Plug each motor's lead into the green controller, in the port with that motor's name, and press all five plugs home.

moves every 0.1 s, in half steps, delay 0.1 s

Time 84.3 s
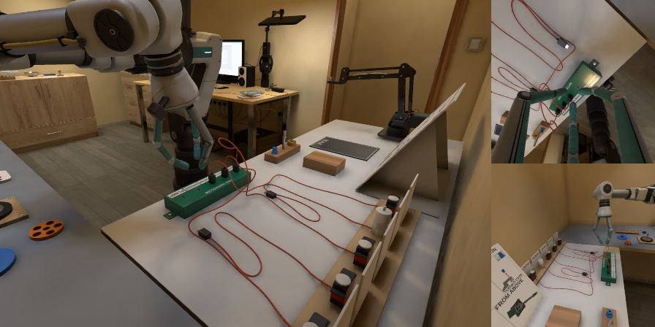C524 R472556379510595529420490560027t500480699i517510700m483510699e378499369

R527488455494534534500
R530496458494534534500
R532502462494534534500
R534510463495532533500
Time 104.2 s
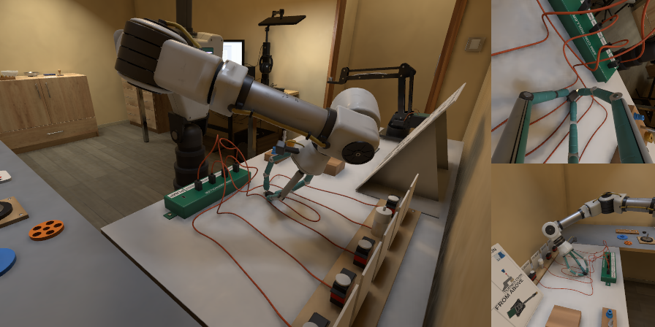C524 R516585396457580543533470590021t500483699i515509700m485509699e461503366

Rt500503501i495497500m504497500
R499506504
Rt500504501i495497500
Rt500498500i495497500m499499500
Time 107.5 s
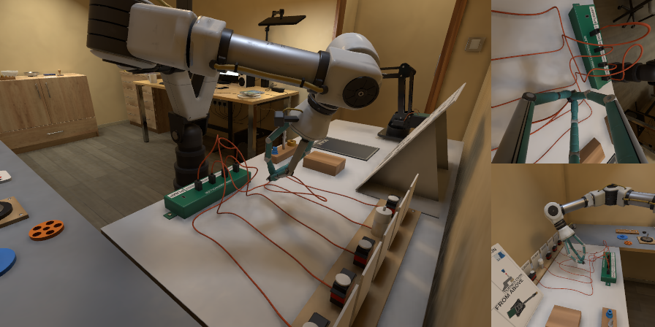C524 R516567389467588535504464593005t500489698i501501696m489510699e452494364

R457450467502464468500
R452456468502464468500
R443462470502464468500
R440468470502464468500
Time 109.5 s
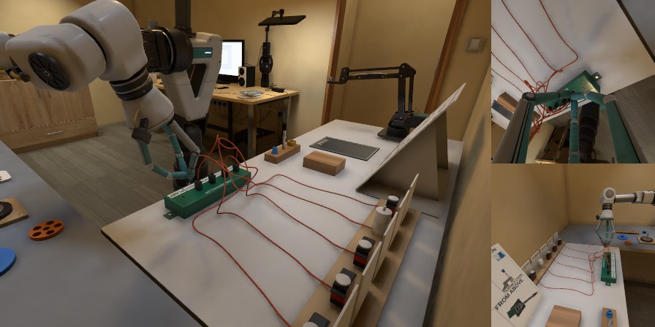C524 R466563376525590536408511536005t500489698i501500696m489510699e365504377

R475526524502478479500t500516494e458514535
R482520520500484486500
R491518513501490491500
R497514508
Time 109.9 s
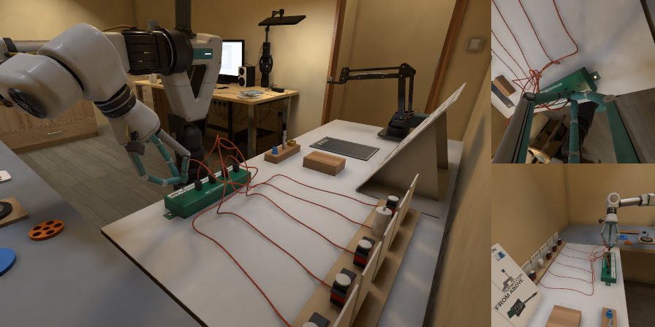C524 R462568380531586540406522524005t500489699i501501696m489509699e357506383

R499512504
hold
hold
hold
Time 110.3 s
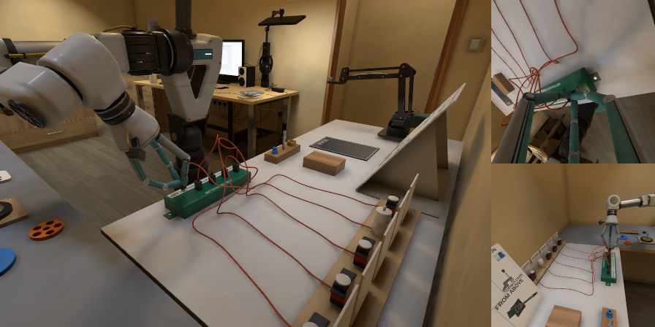C524 R462570380531586541406524523005t500489699i501501696m489509699e356506384

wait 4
R497494491495502504500
R494492477489502510500
R494490462482504517500
R495492456477504523500
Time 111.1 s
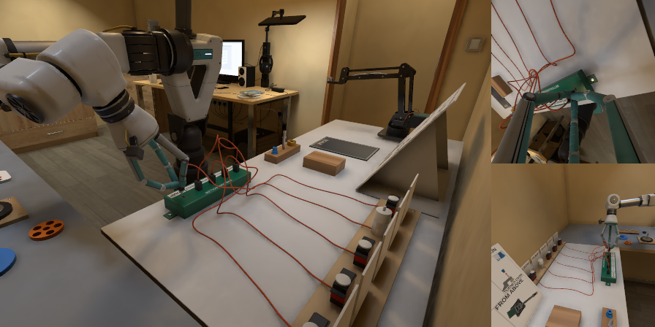C524 R461570377529588538405521523005t500489699i501501696m489509699e357506384

R499492454474506528500
R503494452470506531500
R506498454469506532500e555484460
R508502455468506534500e562484457
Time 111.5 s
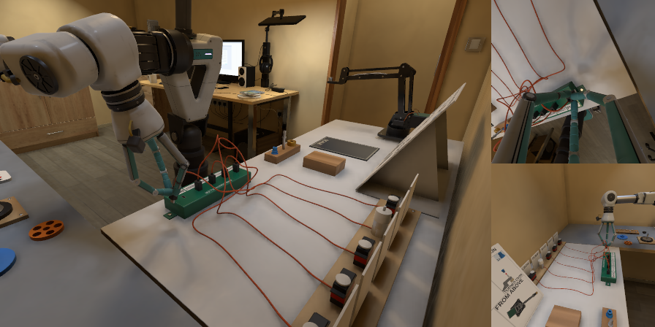C524 R460570368515596523403510524005t500489699i501501696m489509699e363505379

R510506459468508534500e562482457
R511510464466508533500m520482490e568484459
R514512468466506533500e574484460
R516512472466506533500e579484461
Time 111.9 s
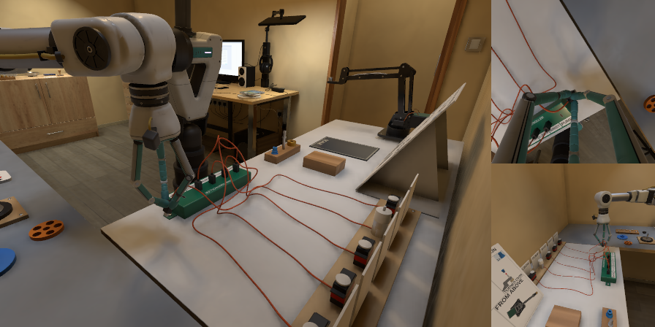C524 R460571360497600506404496527005t500489699i501500696m489509699e373502372

R516516475466506533500
R517520478466508533500
R517522482466506533500
R516524487466506533500
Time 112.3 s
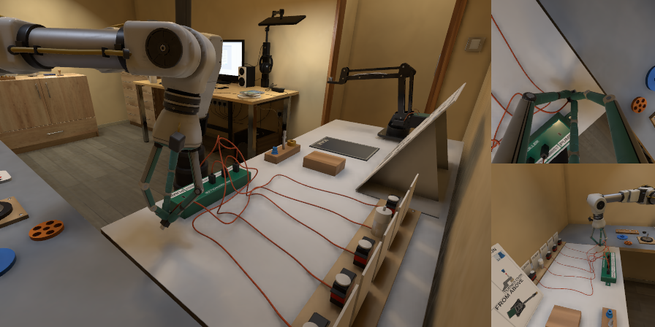C524 R462575354478597487407483533005t500489699i501500696m489509699e387499365

R515526491466506533500
R516528494466506533500
R514530497469506532500e605494483
R512528500471506529500e599488488
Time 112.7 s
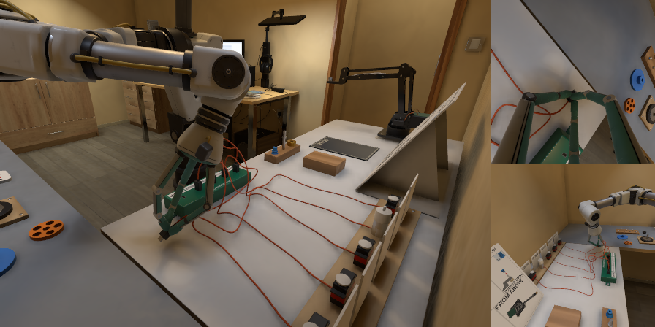C524 R463579351459587471413472540005t500489699i501500696m489509699e404499360

R509524504475506524500e588486493
R507518504480504520500e572490497
R504514505486502515500e555492500
R502508504492502509500e533492500
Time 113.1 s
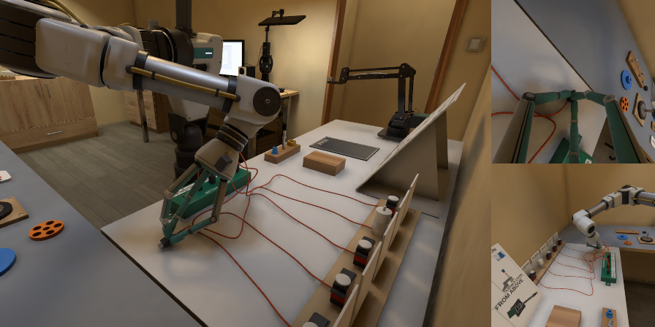C524 R464582350446575462419466547005t500489699i501500696m489509699e420497358

R499504504495502504500e521492502
Re509496501
hold
hold
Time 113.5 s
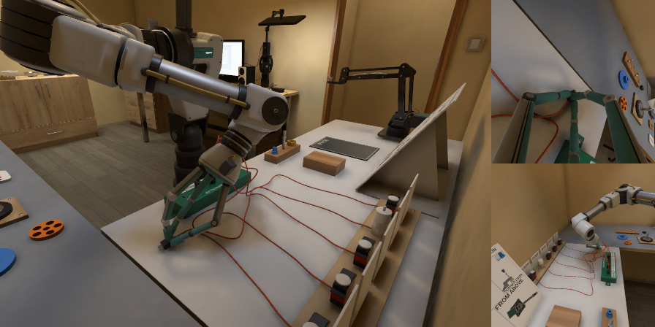C524 R464583350444573460420465549005t500489699i501500696m489509699e425495359

hold
hold
Rt500508497i494496497m510491495
Rt500501500i500500501m500500501
Rt500499500i501501500m499500500
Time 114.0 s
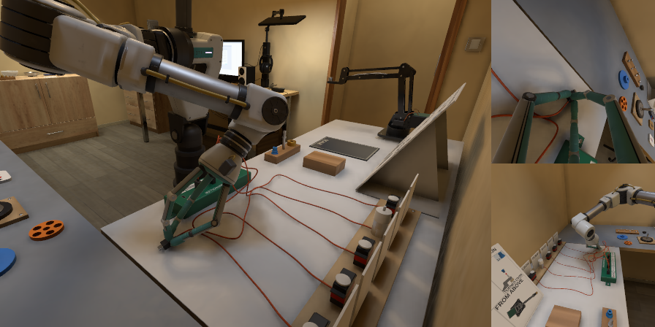C524 R464583350444573460420465549005t500488699i501500696m489509699e425495359

Rt500499500i502501500m499501500
Rt500498499m499500499
Rt500498500i503501500m498501500
Rt500494500i511506501m495501499
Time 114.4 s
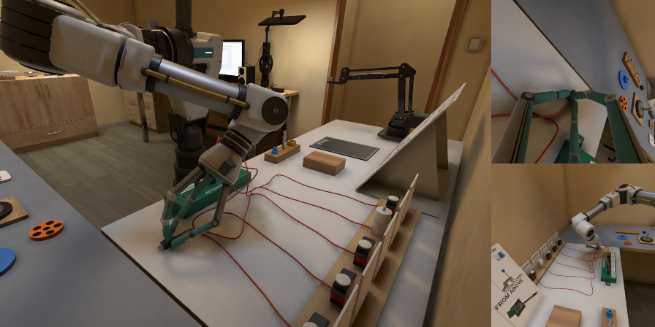C524 R464583350444573460420465549010t500486698i503502696m487511700e425495359

Ri512507502m496500500
Rt500497501i510506503m498499500
Rt500499501i505503502
Ri503502501
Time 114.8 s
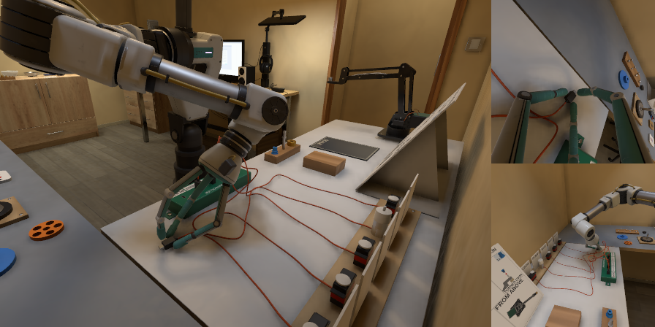C524 R464583350444573460420465549025t500481699i515509699m483511700e425495359

Rm500499500
R501494503
R501488503501504498500
R504484505502512497500e502484501
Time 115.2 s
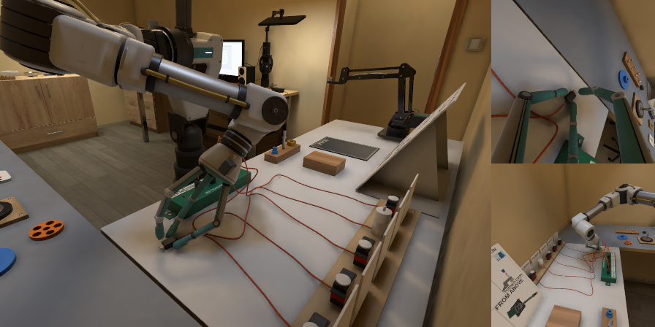C524 R464583350444573460420465549027t500480700i517510699m483510700e425495359

R509482508502520494500e502480501
R515482514504528491500e506486502
R518482519505534489500e506494502
R519488522505534489500e503504499
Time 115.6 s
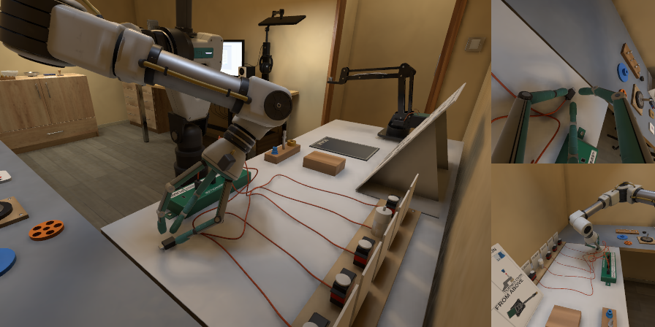C524 R465581352443575468425468558027t500480700i517510699m483510700e426493359

R520492520504530491500e503506499
R515496517503522492500
R510496511503514495500
R504496508502508497500
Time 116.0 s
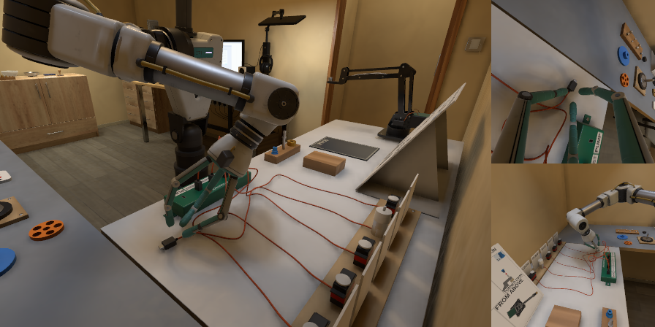C524 R468580355442579479434470568027t500480700i517510699m483510700e426493359

hold
hold
hold
R491496496500492500500
R482496488500484500500
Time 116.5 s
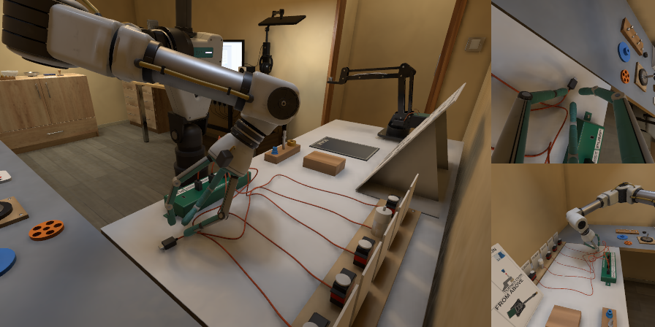C524 R469580356443580481435470570027t500480700i517510699m483510700e426493359

R473498482500476500500
R472504484498470499500
R477512487497466501500
R483518493499464502500
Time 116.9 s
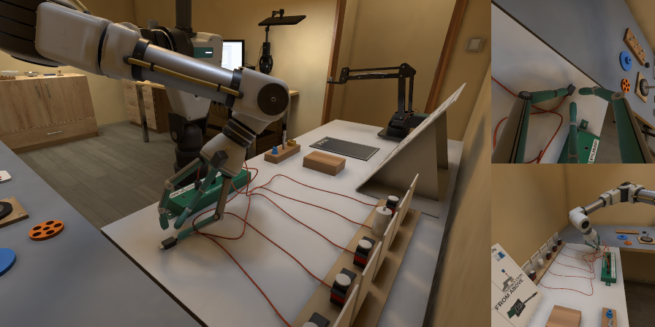C524 R465580353446580475427470562027t500480700i517510699m483510700e421493359

R489522498500466500500
R494522501500472500500
R498518503500480500500
R499512504500486500500
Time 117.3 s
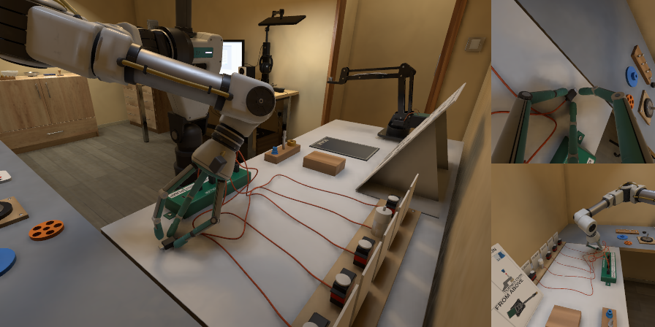C524 R463584351451580465417470547027t500480700i517510699m483510700e418493359

hold
hold
Rt500496501
Rm498499500
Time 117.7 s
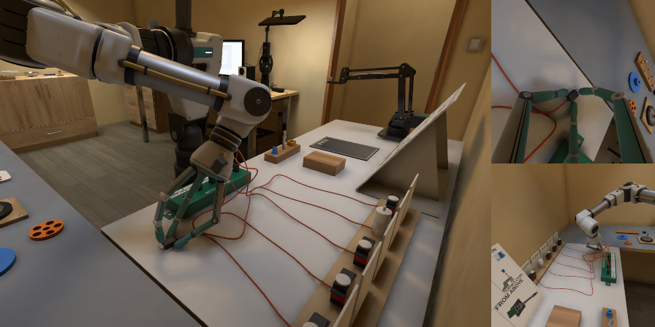C524 R464585351454580461414470542025t500483699i517510699m484511699e417493359

Rt500495501
Rt500494501m497498501
Rt500502501i496498500m502497501
hold
Ri496498500m503497500
Rt500503501i496498500m503496500
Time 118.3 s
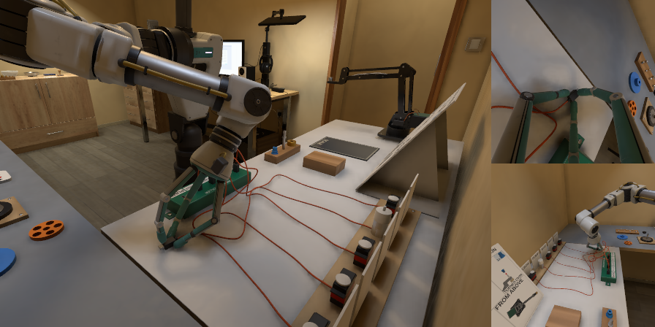C524 R464585351454580461414470542019t500485699i514508699m487510699e417493359

Rt500498501i496498500m499498500
Ri496498500m499499500
Ri496497500
Ri496497500
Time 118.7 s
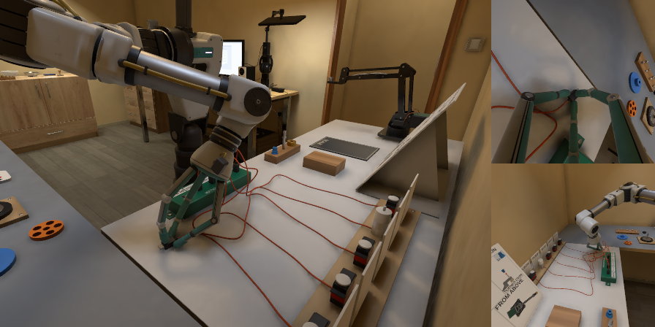C524 R464585351454580461414470541015t500486699i509506699m487509699e417493359

R496504502t500500501i499499499m501498499
Rt500505498i492496496m507494497
Rt500506498i491495496m509493497
Rt500507498i490494497m510493497
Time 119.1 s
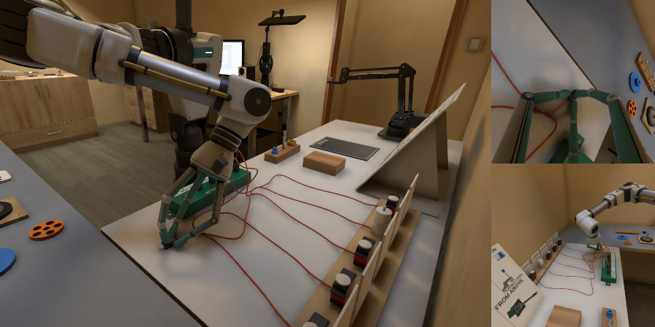C524 R464585351454580461414470541013t500487699i509505699m488509699e417493359

hold
Rt500507498i489494496m509493496
Rt500508497i487493495m511492495
Rt500510497i486492495m512492495
R498498503t500511496i485492494m513491494
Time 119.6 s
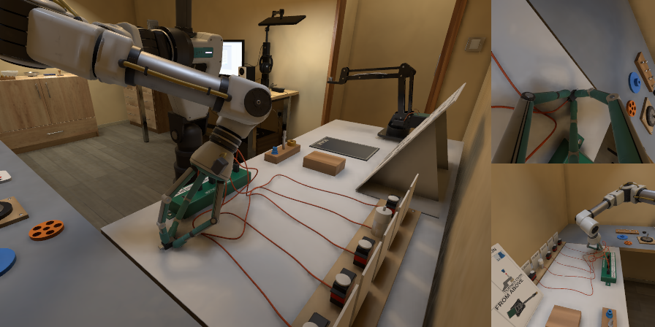C524 R464585351454580461414470541012t500487699i509505699m489508699e417494359

R498490503t500512496i484491494m515490494
R498480503i483491493
R498470503
R501468503t500510497i492496497m513489494
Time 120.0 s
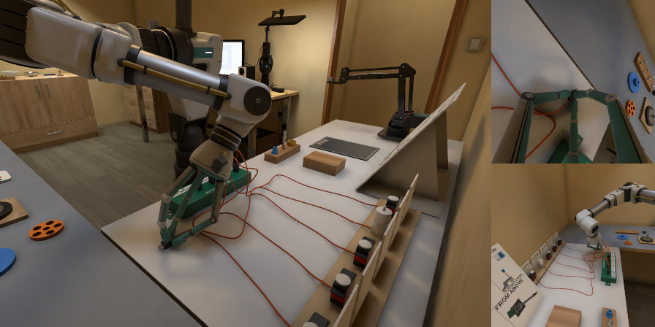C524 R463584351453580461414470541008t500488698i505503698m489509699e417493359

R501476503t500508497i499499500m509489495
hold
hold
Rm509488495
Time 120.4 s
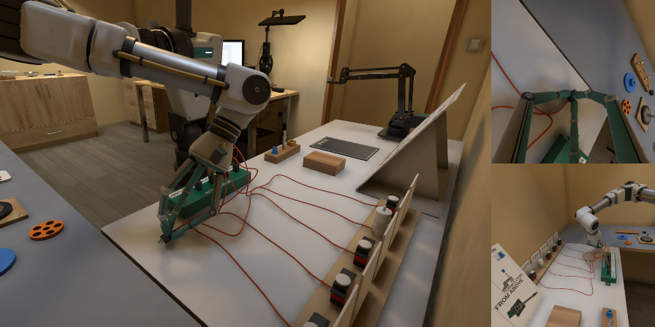C524 R463580351454580462414470541007t500487698i503502697m490509699e416492359

hold
Rt500511496i495498498m511486494
R497490501506498494500t500516494i489495496m517483491
R494480501513498487500t500517494m518482491
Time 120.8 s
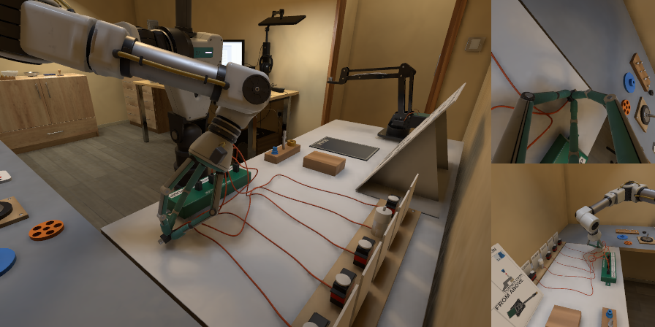C524 R463580351454580462414470541007t500487698i503501697m489508699e416492359

R489468502521496478500m518481490
R487462506528496473500
R483458511533494469500
R485460516534494467500t500518493i489494495m519480489
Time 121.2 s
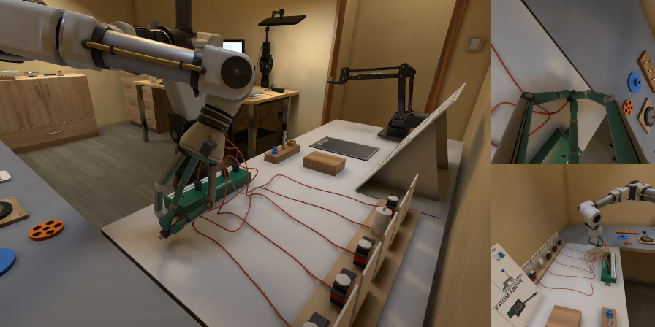C524 R463577351462588470411475537006t500487698i502501697m489508699e404492361

R483462522535494465500t500517494i491495496m517480490
R483466530535494465500t500518494i490495496m519479489
R482470534535494465500
R484474539534494467500t499517494i492496497m518479490
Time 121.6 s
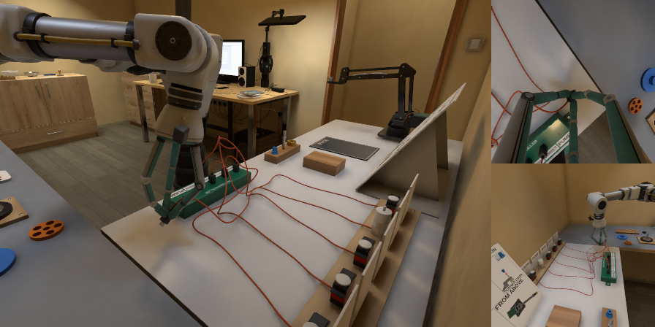C524 R461572356481597487406486530006t500487698i502501697m489508699e386495366

R486478543535494468500t499519492i489494495m520477487
R488482547536494466500t499519493i491495496m519478488
R490488548536494466500t499518493i493497497m518479489
R490492551535494465500i494497498
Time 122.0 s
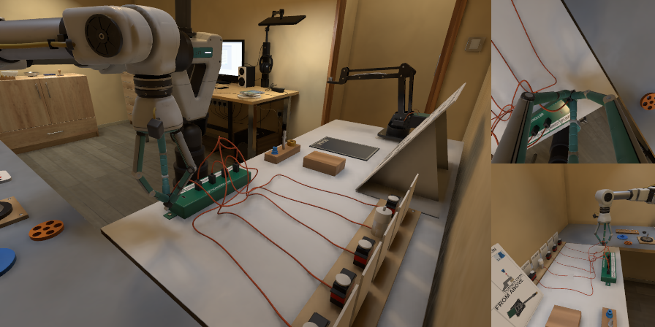C524 R460568363501600507403499525006t500487698i502501697m489507699e372500372

R494496553535494465500t499518493
R498500554534494467500e447532544
R501504549531496470500e459530537
R506506542526496474500t499518493i495497498m519478488e466526530
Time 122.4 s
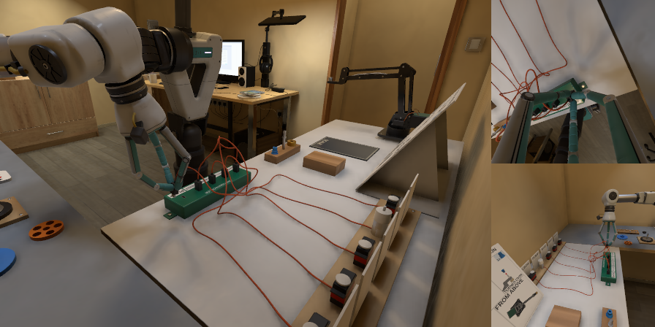C524 R460568373519594527403513522006t500488698i502501697m489507699e361505380

R506504530520496480500
R505504522513498487500
R503506514
R500508507504500498500
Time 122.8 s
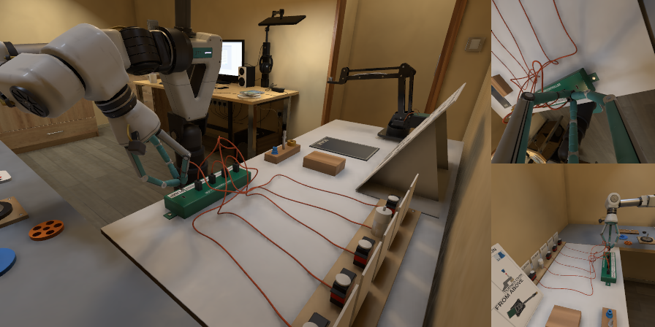C524 R462568379530587539405522523006t500487698i502501697m489507699e357509384

R499506504t499519493i496498499
hold
hold
hold
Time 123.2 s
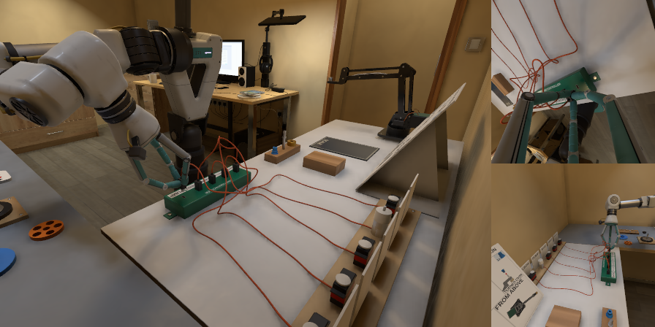C524 R462570380531586541405523523006t500488698i502501697m489507699e357509384

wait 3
R501504503494500501500
R501510503490500501500
R501514503490500501500
R501516503t499519493i497498499m520478488
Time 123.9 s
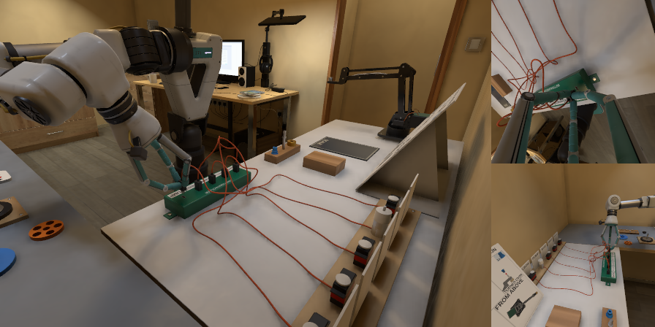C524 R462571380530587538405523522006t500488698i502501697m489507699e357509384

R501514506
R503512507
R501510506499500502500
R501510506
